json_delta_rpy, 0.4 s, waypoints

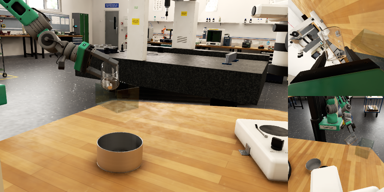R 384 -474 182, 38 -85 -38, 25 49 -84, 69. Camera -396 -1033 340, 85 45 -26, 48 -88 4

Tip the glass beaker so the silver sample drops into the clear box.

{"arm": {"position": {"x": 76.7, "y": -10.3, "z": -15.6}, "rotation": {"roll": -6.3, "pitch": 15.9, "yaw": 11.6}, "grip": 0.56}}
